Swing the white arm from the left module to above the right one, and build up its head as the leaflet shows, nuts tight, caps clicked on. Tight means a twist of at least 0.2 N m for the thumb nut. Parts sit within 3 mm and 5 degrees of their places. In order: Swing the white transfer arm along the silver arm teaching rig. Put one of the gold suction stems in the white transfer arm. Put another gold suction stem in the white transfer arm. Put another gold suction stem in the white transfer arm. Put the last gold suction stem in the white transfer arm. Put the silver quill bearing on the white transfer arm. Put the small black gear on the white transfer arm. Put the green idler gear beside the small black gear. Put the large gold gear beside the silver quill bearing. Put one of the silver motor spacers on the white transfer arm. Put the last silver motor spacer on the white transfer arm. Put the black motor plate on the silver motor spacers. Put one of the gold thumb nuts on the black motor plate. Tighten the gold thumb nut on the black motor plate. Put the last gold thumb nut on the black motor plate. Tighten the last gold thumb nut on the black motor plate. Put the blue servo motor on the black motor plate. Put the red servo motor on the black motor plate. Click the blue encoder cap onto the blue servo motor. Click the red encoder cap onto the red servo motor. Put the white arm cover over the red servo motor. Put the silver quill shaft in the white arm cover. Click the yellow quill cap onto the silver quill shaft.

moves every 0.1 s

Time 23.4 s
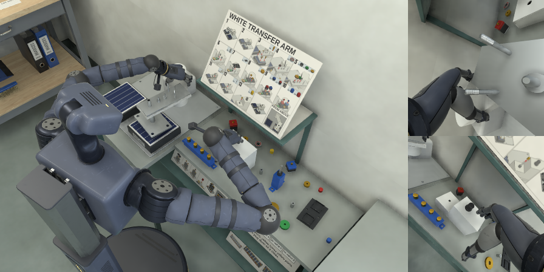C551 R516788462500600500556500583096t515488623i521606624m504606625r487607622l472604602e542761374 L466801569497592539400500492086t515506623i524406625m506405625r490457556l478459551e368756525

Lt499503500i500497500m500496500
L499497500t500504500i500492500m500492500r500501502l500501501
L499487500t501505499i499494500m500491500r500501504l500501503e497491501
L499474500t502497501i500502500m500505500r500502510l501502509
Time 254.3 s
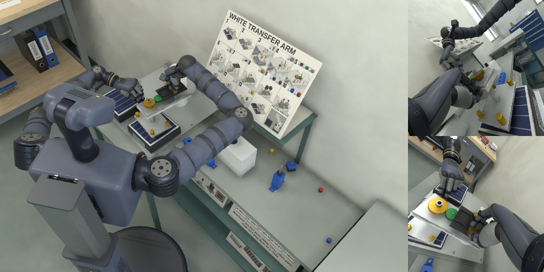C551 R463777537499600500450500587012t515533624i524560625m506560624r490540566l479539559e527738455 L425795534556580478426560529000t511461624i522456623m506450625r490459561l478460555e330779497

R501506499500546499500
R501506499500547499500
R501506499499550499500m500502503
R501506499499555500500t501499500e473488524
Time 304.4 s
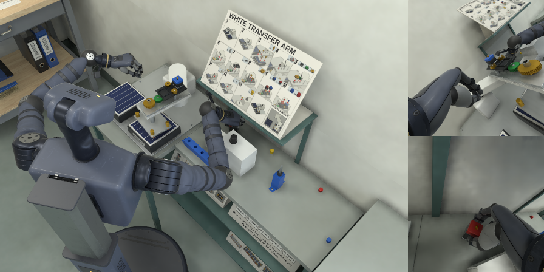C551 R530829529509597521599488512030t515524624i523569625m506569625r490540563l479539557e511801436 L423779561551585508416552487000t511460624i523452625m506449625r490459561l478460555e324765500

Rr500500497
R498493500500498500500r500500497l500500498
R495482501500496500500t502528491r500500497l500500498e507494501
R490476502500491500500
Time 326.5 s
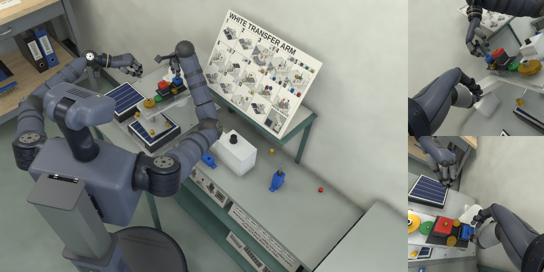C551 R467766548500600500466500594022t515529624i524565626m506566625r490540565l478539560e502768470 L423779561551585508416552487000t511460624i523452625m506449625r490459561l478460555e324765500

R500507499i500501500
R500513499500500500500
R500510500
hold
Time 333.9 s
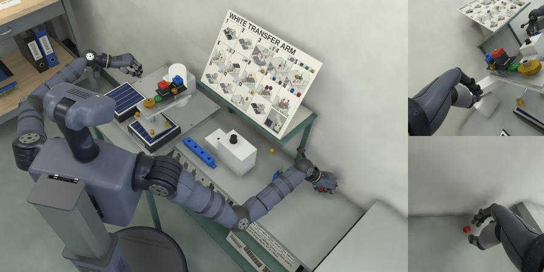C551 R617831442507600500599493508026t515527624i524567625m506568625r490540566l479539560e525798392 L422779561551585508416552487000t511460624i523452625m506449625r490459561l478460555e324765500

R501506504
R502512507
R502513506
R501511503t500504500i500496500m500496500
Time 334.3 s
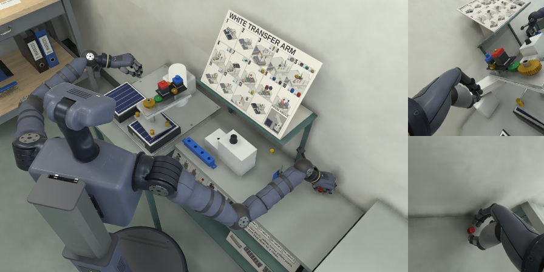C551 R617835444507600500599493508026t515527624i524567625m506568625r490540566l479539560e525798395 L423779561551585508416552487000t511460624i523452625m506449625r490459561l478460555e324765500

R500507501t500505500i500495500m500495500
Rt500505500i500495500m500495500
Rt500504500i500495500m500495500
Rt500504500i500495500m500495500
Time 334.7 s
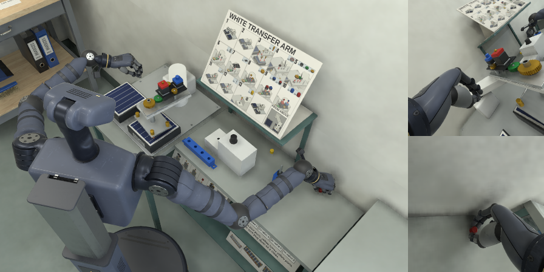C551 R617837444507600500599493508015t515532624i524561625m506562626r490540566l479539560e524798395 L423779561551585508416552487000t511460624i523452625m506449625r490459561l478460555e324765500

Rt500505500i500495500m500495500
Rt500500499i500494500m500500499
Rt500505498i500498499m500497498
Rt501512496i499496498m500494497r500501498l500500498
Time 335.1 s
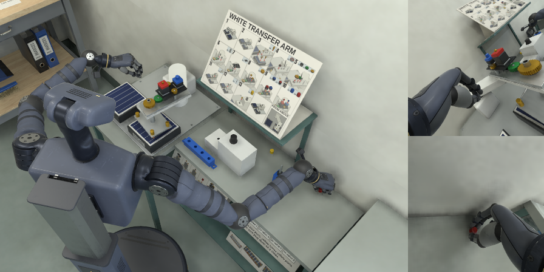C551 R617837444507600500599493508012t515531624i524557626m506560625r490540566l479539560e524798395 L423779561551585508416552487000t511460624i523452625m506449625r490459561l478460555e324765500

Rt501515496i499496498m500493498r500500497l501500497
Rr500500497
R499497500t501512496i499495498r500500497l501501497
R494487499500497500500m499493497r500500497
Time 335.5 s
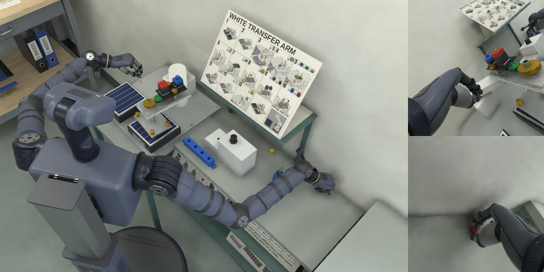C551 R617837444507600500599493508010t515534624i524558625m507560626r490540563l479539556e524798395 L423779561551585508416552487000t511460624i523452625m506449625r490459561l478460555e324765500

R486476498500493500500i498494498r500500497l500500498
R473474495500488500500t501513497r500500497l500500498
R462478493500484500500t501513496m500492497l500500498
R457482491500482500500t502515495i499493497m500492496r500501497l500501498e483506463
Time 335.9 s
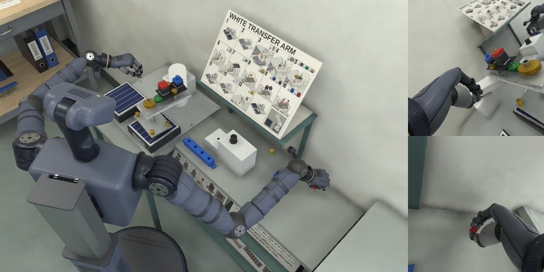C551 R607827443507600501597492524010t515534624i523558625m506560626r490540559l479540553e520800385 L423779561551585508416552487000t511460624i523452625m506449625r490459561l478460555e324765500

R457483490500481501500t502517494i499492497m500491496l500501498
R457483488500481501500
R457482487500481501500t501516494r500501499l500501499
R456482488500481501500
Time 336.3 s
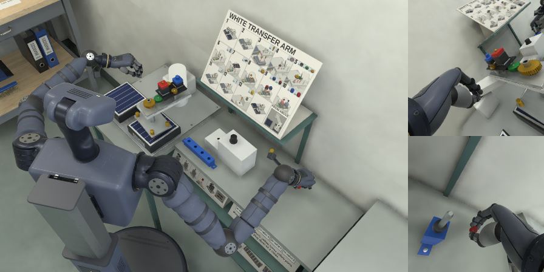C551 R588819438507600503586492550009t516534624i524558625m507559625r490541557l478541551e512802371 L423779561551585508416552487000t511460624i523452625m506449625r490459561l478460555e324765500

R457482490500481501500
R459483495500481501500r499501499
R460484499500481501500
R461486505500481501500
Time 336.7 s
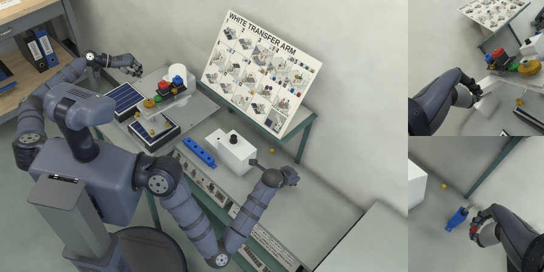C551 R570812436506600505569492572009t516534624i524558625m507559625r490542556l478541551e506801361 L423779561551585508416552487000t511460624i523452625m506449625r490459561l478460555e324765500

R462487510500481501500
R464487515500481501500
R466488519500481501500
R468489525500481501500
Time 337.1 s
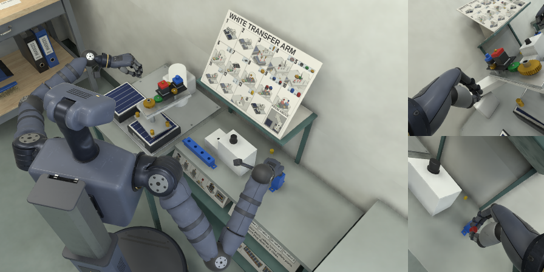C551 R555806442504600506547493588009t516534624i524558625m507559625r490542556l478542551e506799359 L423779561551585508416552487000t511460624i523452625m506449625r490459561l478460555e324765500

R469489528500481501500
R470488531500481501500
R471488534500481501500
R470488537500481500500
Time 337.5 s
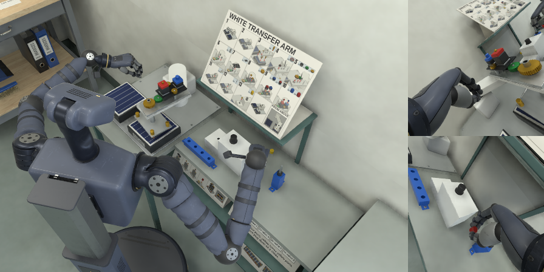C551 R542801456502600506520494598009t516534624i524558625m507559625r490542556l478542551e516795365 L423779561551585508416552487000t511460624i523452625m506449625r490459561l478460555e324765500

R468489539501482500500
R465491539501483501500
R462492538501484501500
R459492536501485501500
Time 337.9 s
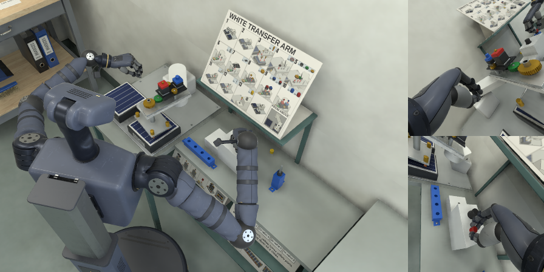C551 R527797472500600507494494600009t516534624i524558625m507559625r490542556l478542551e528788376 L423779561551585508416552487000t511460624i523452625m506449625r490459561l478460555e324765500

R457492534501486501500
R456491532501488500500
R455490531501490500500
R455488530501491501500
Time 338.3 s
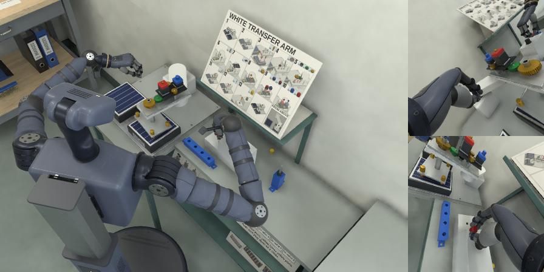C551 R509794487499600506476494597009t516534624i524558625m507559625r490542556l478542551e538778391 L423779561551585508415552487000t511460624i523452625m506449625r490459561l478460555e324765500

R456486530501492501500e500504553
R456482530501494501500e490514561
R456479530501495501500
R458477530
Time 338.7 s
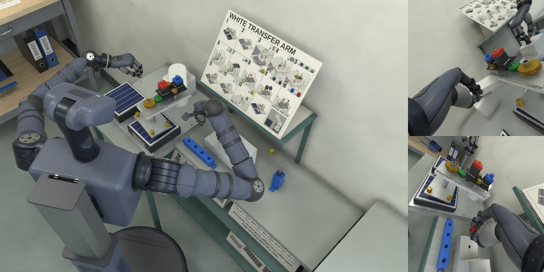C551 R490787499498600506467494594009t516534624i524558625m507559625r490542556l478542551e536781416 L423779561551585508415552487000t511460624i523452625m506449625r490459561l478460555e324765500

R460475531500498500500
R462473531500498500500
R464472531
R465472532
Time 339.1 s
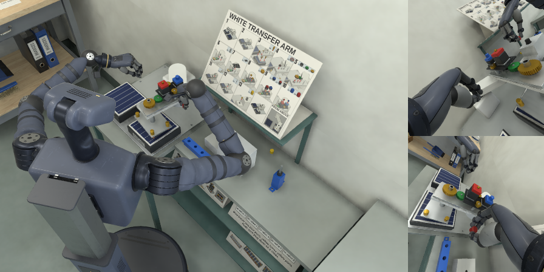C551 R474775513498600506464494593009t516534624i524558625m507559625r490542556l478542551e526779442 L423779561551585508416552487000t511460624i523452625m506449625r490459561l478460555e324765500

R466472533
R467473534
R468474534501501500500
R469478533
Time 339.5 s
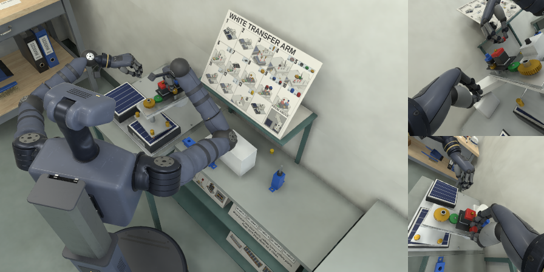C551 R460764528498600506465494593009t516534624i524558625m507559625r490542556l478542551e513770462 L423779561551585508416552487000t511460624i523452625m506449625r490459561l478460555e324765500

R473484530501501500500
R483495519
R493505508
hold
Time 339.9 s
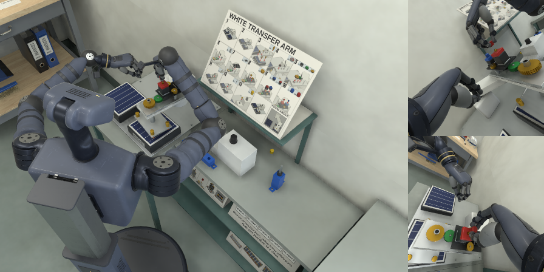C551 R452761537498600506465494594009t516534624i524558625m507559625r490542556l478542551e506766469 L422779561551585508416552487000t511460624i523452625m506449625r490459561l478460555e324765500

hold
hold
hold
R501503500500500503500t500516495i498492497r500501500
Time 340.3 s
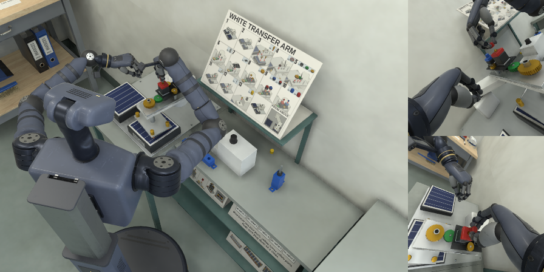C551 R452761537498600506465493594009t516534624i524558625m507559625r490542556l478542551e506766469 L422779561551585508416552487000t511460624i523452625m506449625r490459561l478460555e324765500

R502506499500500505500
R502505499
R501503500
R499502500
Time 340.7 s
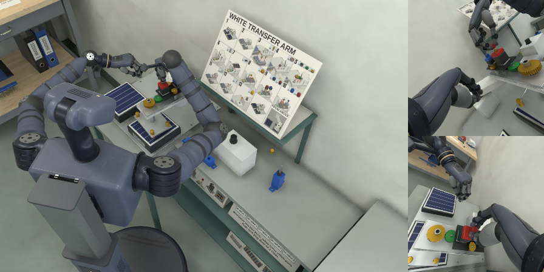C551 R452763537494600507466492594010t515534624i524558625m507559625r490543556l478542551e507769467 L423779561551585508416552487000t511460624i523452625m506449625r490459561l478460555e324765500

R499502500
R500502499
R501503499
R501503500
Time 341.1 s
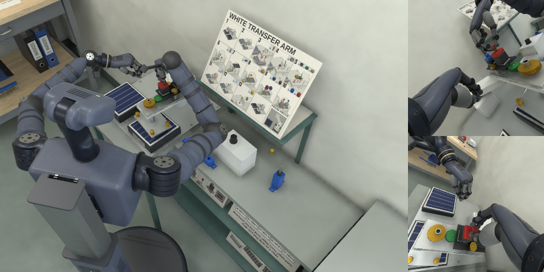C551 R452765537494600506466492594010t515534624i524558625m507559625r490543556l478542551e507770467 L423779561551585508416552487000t511460624i523452625m506449625r490459561l478460555e324765500

R500503500
hold
hold
hold
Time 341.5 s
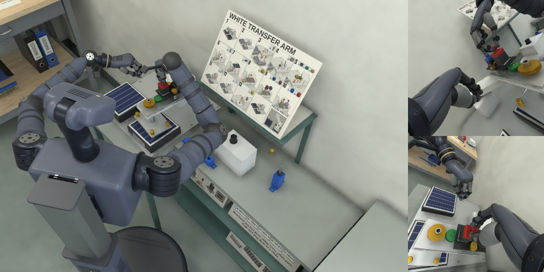C551 R452765537494600507466492594010t515534624i524558625m507559625r490543556l478542551e507770467 L423779561551585508416552487000t511460624i523452625m506449625r490459561l478460555e324765500

R499501500t502525490i498488496m499487494
R499502500t502523491i498489496m499488494
Rt501508498i499497499m500496499
Rt500499500i500502500m500501500
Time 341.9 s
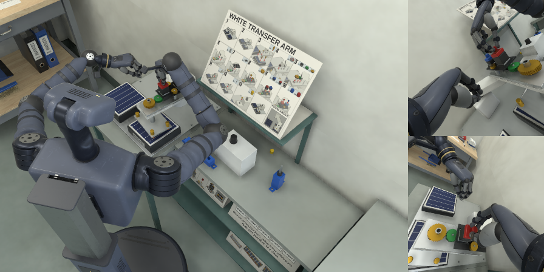C551 R452766537494600507466492594009t515534624i524557625m506559625r490543556l478542551e507770467 L423779561551585508416552487000t511460624i523452625m506449625r490459561l478460555e324765500

Rt500498500i500503500m500502500
R500498500t500497500i500504500m500503500
R500492501496500497500t500497500i500504500m500504500
R499486502493501494500t501501500i499496500m500495500r500497510l501498509
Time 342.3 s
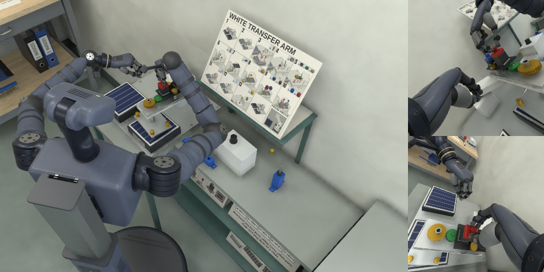C551 R452765537495600504466494594017t514530624i524561625m507563626r490543556l478542551e506769468 L423779561551585508416552487000t511460624i523452625m506449625r490459561l478460555e324765500

R499489501495500495500i500496500m500494500
R499496500t500501500i500495500
R501500499500500499500i500495500m500494499
Rm500494500
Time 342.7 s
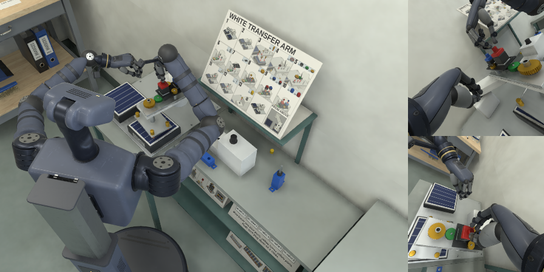C551 R452762537500600500465500594010t515531624i524556625m507556625r490540566l479539560e504764471 L422779561551585508416552487000t511460624i523452625m506449625r490459561l478460555e324765500

R500503500i500495500m500495500
R499507500t501508498i499497499m499498499l500500499
R500509500t502522493i498491496m499492495r500500497l500500498
R501510500t500505500i500498500m500500501r501500500l500499500
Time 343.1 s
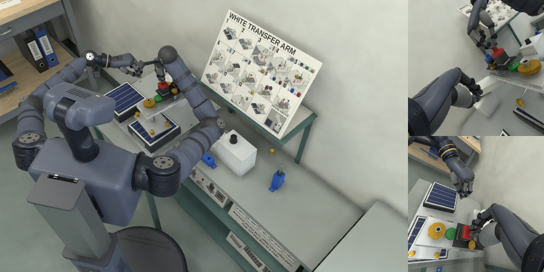C551 R452764537500600500466500594000t515539623i523550624m506549623r490540565l479539559e504765470 L422779561551585508416552487000t511460624i523452625m506449625r490459561l478460555e324765500

R501511500t500496501i500501501m500503502r500500501
R501514501t500501500i499500500m500502501r500501500l501500500
R501514501r500501498l500501498
hold
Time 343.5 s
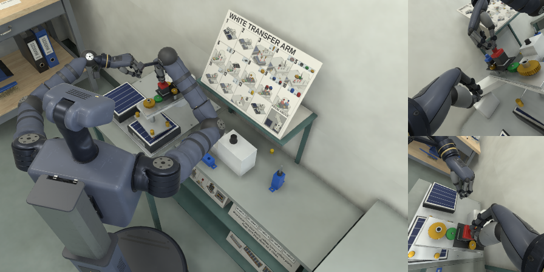C551 R452764537500600501466499594000t515539623i523551625m506548622r490541565l479539559e505766470 L422779560551585508416552487000t511460624i523452625m506449625r490459561l478460555e324765500

R502509501
R501504502
R501500502
R501496501t501501500r500500499l501500499
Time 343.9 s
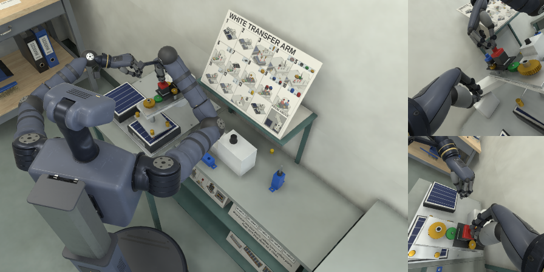C551 R452763537500600500466500594000t515540623i523551625m506548622r490541564l478540558e504765470 L422779561551585508416552487000t511460624i523452625m506449625r490459561l478460555e324765500

R501496500t500498500i500503500m500506502r499500500l501500500
Rt500492501i501510501m500512502r500500502l500500501
Rt499488502i501513501m500515502r500500502l500500502
Ri501512501m500512501r500500502
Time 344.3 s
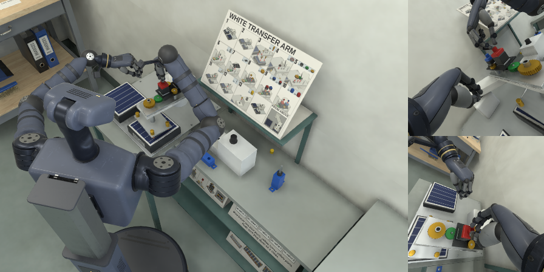C551 R452762537500600500466500594012t515533624i524560626m506560625r490541565l479540558e504765470 L423779561551585508416552487000t511460624i523452625m506449625r490459561l478460555e324765500

Ri500507500
R500501500l500499501
R500507500
R500513500
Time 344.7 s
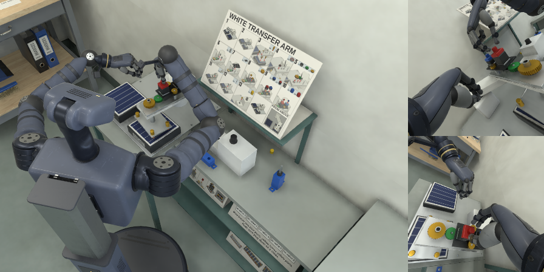C551 R452764537500600500466500594024t515528625i524566626m506567625r490541566l478539560e504765470 L422779561551585508416552487000t511460624i523452625m506449625r490459561l478460555e324765500

R500510500
hold
hold
Rt500506500i500495500m500495500
Rt500507500i500494500
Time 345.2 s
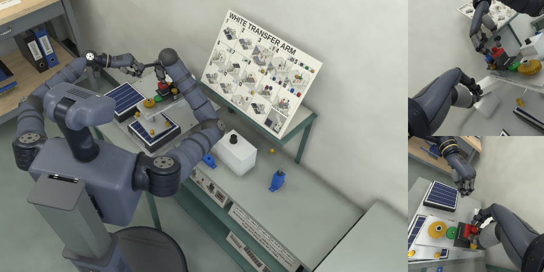C551 R452766537500600500466500594022t515529625i524565626m506566626r490541566l478539560e505767469 L422779561551585508416552487000t511460624i523452625m506449625r490459561l478460555e324765500

Rt500507500i500494500m500495500
Rt500501500i500494500m500495500
Ri500494500m500495500
Rt500503499i500497500m500499500
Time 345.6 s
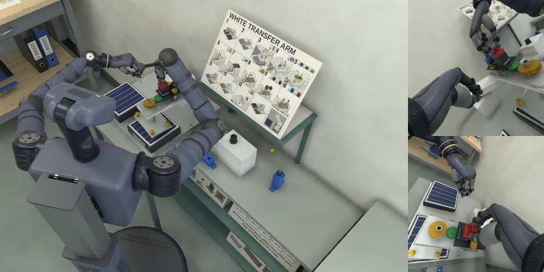C551 R452766537500600500466500594013t514531625i524558626m506560626r490541566l478539560e505767469 L423779561551585508416552487000t511460624i523452625m506449625r490459561l478460555e324765500

R500497500t501512497i499498499m500498499r500500499l501500499
R500494499t502519494i499496497m500495497r500500497l501500497
Rt503521493i498492497m500492496
R500498500i498490496m500491495r500500497l501500497
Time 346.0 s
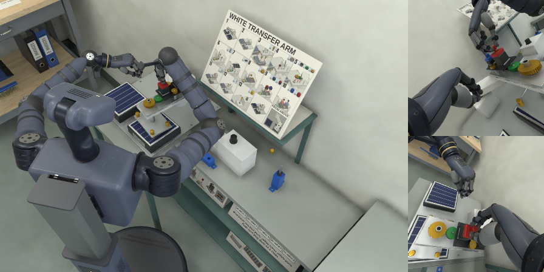C551 R452765537500600500466500594009t515535624i524559626m506561626r490540563l479539557e505766470 L423779561551585508416552487000t511460624i523452625m506449625r490459561l478460555e324765500

Rt502517494m500490495r500500497l501501497
hold
R500499500r500500497l500500498
R501495499500500502500m499491496l500500498
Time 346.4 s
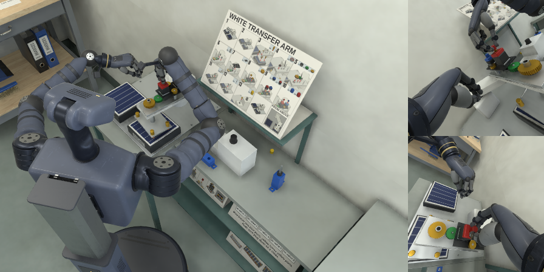C551 R452764537500600500466500594009t515535624i524558625m507560625r490540560l479540554e504766470 L423779561551585508416552487000t511460624i523452625m506449625r490459561l478460555e324765500

R501491499499500504500r500501497l500500498
R501493499
R500497499r500501498l500501498
hold
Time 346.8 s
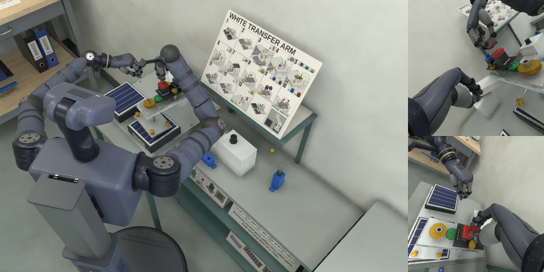C551 R452762537497600499466500594009t515535624i524558625m506560625r490541557l479540552e505765470 L423779561551585508416552487000t511460624i523452625m506449625r490459561l478460555e324765500

hold
R500503500500500502500r499501499l500501499
R501506500500500504500
R501505500
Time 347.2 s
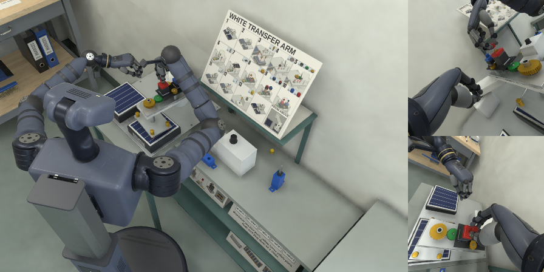C551 R452763537494600499466499594009t515535624i524558625m506560625r490542556l478541551e505767469 L422779561551585508416552487000t511460624i523452625m506449625r490459561l478460555e324765500

R500503500
R499502500
R499503500
hold
